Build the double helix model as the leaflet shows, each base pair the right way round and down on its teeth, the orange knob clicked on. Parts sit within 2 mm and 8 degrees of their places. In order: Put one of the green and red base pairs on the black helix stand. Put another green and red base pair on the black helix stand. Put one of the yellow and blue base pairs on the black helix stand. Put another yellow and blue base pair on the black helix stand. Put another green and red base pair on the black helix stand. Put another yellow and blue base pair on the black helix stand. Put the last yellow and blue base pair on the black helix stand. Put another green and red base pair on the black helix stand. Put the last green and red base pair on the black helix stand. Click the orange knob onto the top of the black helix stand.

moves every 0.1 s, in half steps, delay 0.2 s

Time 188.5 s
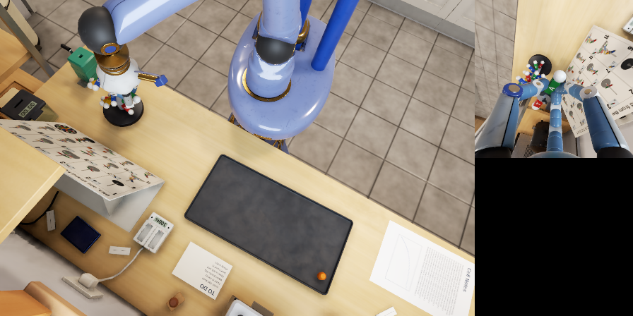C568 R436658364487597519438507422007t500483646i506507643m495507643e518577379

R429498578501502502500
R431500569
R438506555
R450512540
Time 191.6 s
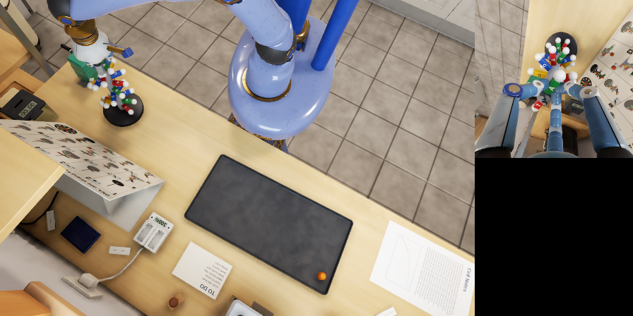C568 R414673390488597522436509424007t500483646i506507643m495508643e499586373

R500516500
R500512500
R503508501
Rt500516492i487490490m512489491
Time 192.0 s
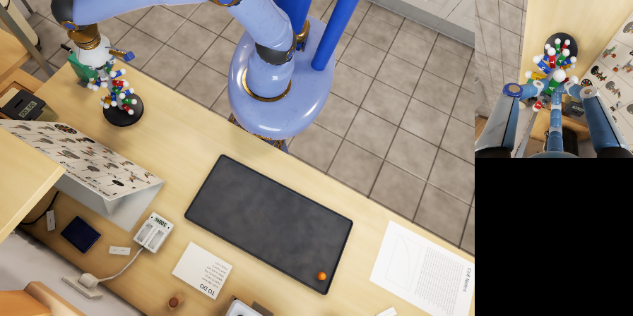C568 R414676390488597522436509424007t500483646i506507643m495508643e498587372

R501502497t500505498i495496497m504496497
R501502494t500499500i501500500m499500500
Rt500499500i501500500m499501500
Rt500499500i502501500m499501500
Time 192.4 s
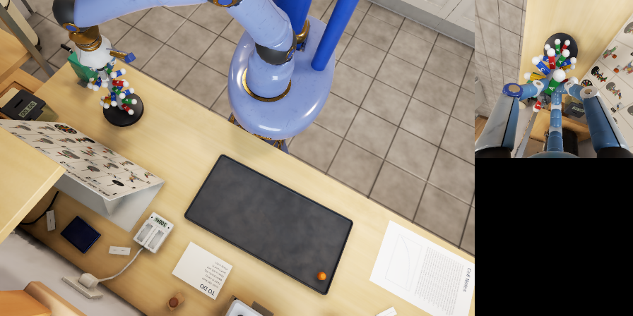C568 R414677390488597522436509424009t500482646i506508643m494508643e498587372

Rt500499500i502501500m499501500
Rt500495500i507503501m494503501
Rt500494499i511504502m490503502
Rt500496499i510503502m490502502
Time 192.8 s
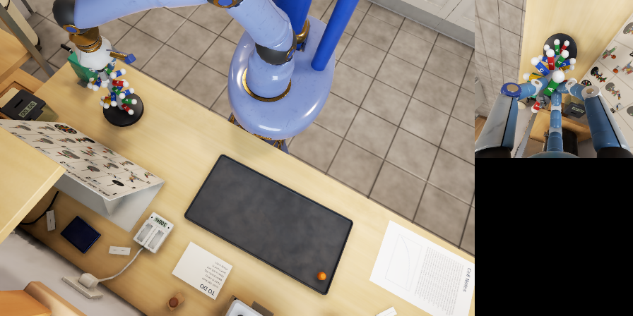C568 R415677390488597522436509424014t500480647i509509644m492509643e498587372

Rt500499500m492501502
Rt500501500i503500501
R500498500t500501501i502500501
R499492498m498500501
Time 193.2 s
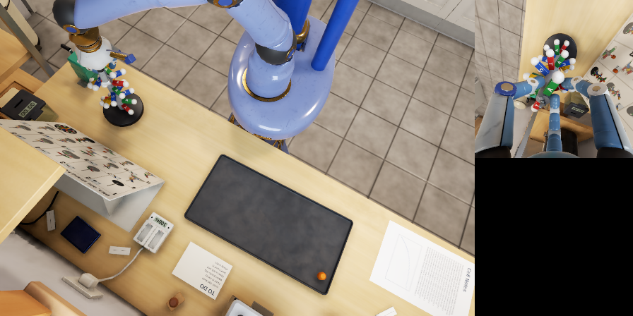C568 R415677390488597522436509424030t500475646i519512646m482512646e498587372

R501488497
R502482496
R504478495
R508472490
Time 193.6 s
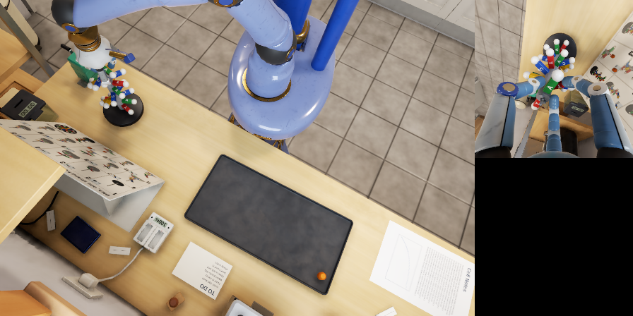C568 R415676389488597522436509424032t500476647i520512646m480512647e499586372

R517468482t500498500i502501500m498501500
R534476468e537486497
R551490457
R566508444
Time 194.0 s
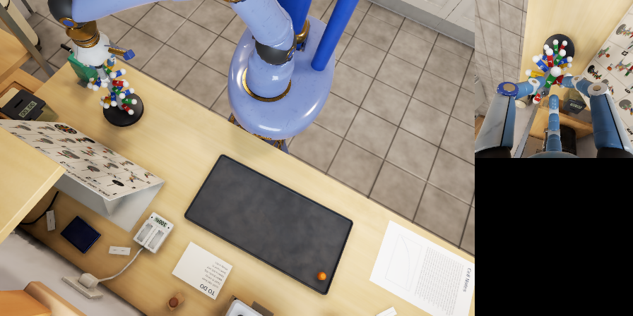C568 R417670386488597522436509424034t500475647i521513646m479512647e504583373

R576520438499500498500
R580524433498500497500
R582522432498500497500
R582524432496500498500
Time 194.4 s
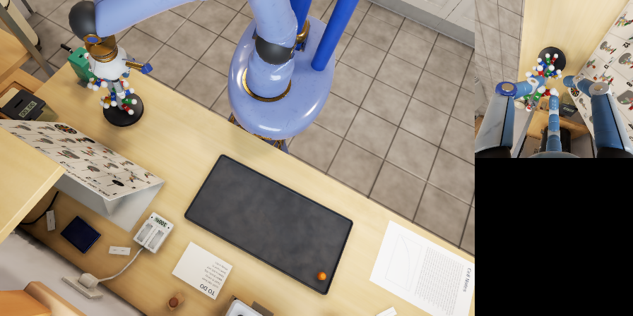C568 R432672374488597521436508424036t500474647i522513647m478513647e515579374

R583524433495500496500
R581526435
R581526435497500495500
R581526435495500496500
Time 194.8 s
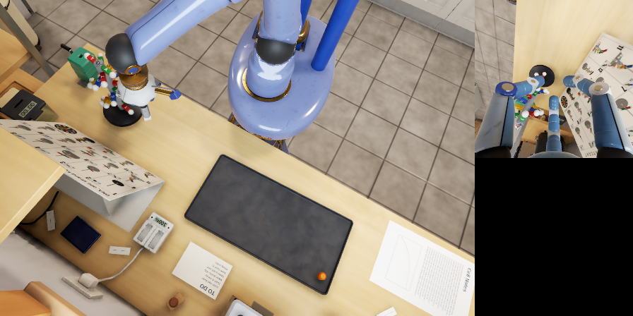C568 R450677359489598519436507424036t500474647i522513647m478513647e523577376

R583526433495500496500e528500491
R580526433495500496500
R576528433
R577528435495500496500
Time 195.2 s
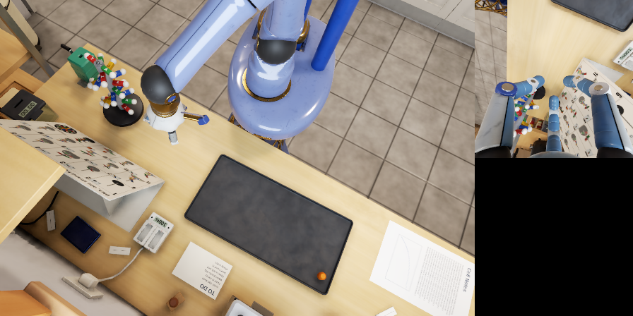C568 R467683345491598517436507423036t500474647i522513647m478513647e529577375

R581528435495500496500
R581526435495500496500
R579526434495500496500
R579526434
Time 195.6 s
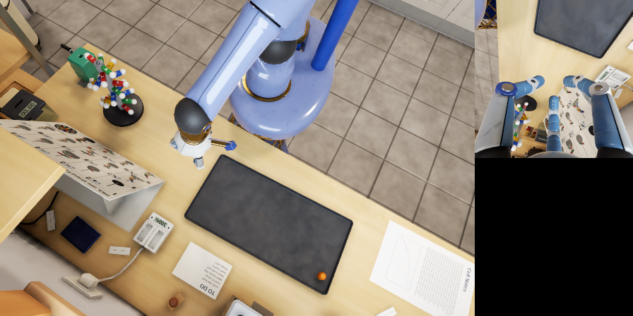C568 R484689331492599515436506423036t500474647i522513647m478513647e534579370

R581526435495498496500
R580524433
R580524433495500496500
R580526433495500496500e536524464
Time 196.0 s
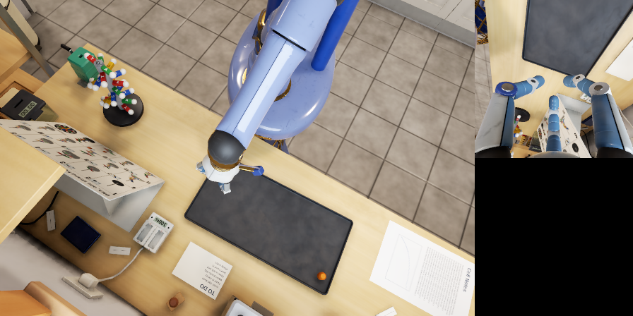C568 R502695317494599512437505423036t500474647i522513647m478513647e540582363

R581528435493500497500
R581528435493500497500
R581526437495500496500
R581524435495500496500
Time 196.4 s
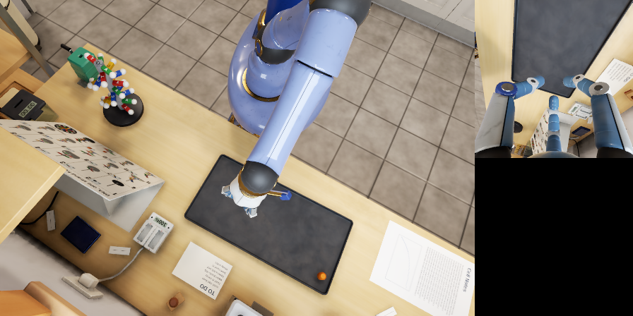C568 R519701303495599509436504423036t500474647i522513647m478513647e548588355

R583524433495498496500
R582524432495498496500
R584524431495500496500
R581526430493500497500
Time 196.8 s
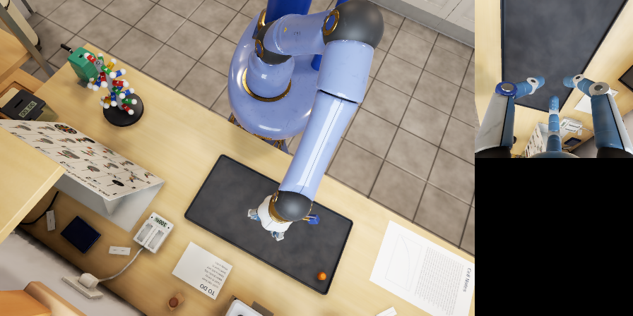C568 R537706289497600507437504423036t500474647i522513647m478513647e555596348

R579528431
R580530433495500496500e536560467
R581530435
R577530435496500498500
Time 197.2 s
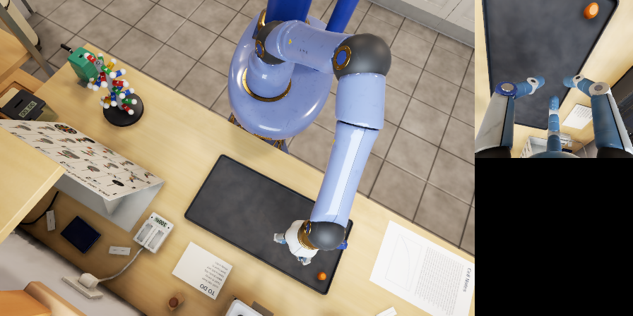C568 R554712274498600505437503423036t500474647i522513647m478513647e563608340

R569534438
R557538448496498498500
R544536461
R523532477
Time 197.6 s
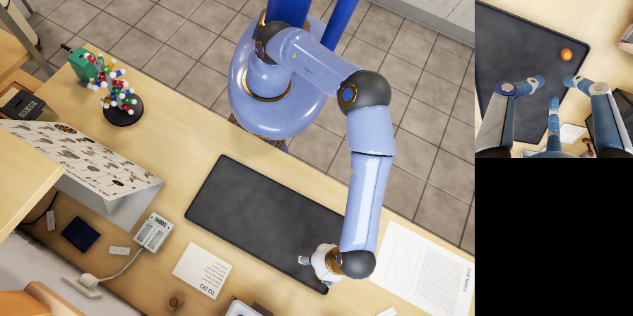C568 R571719261499600504437503423036t500474647i522513647m478513647e568623333

R510526489
R499514496
hold
hold
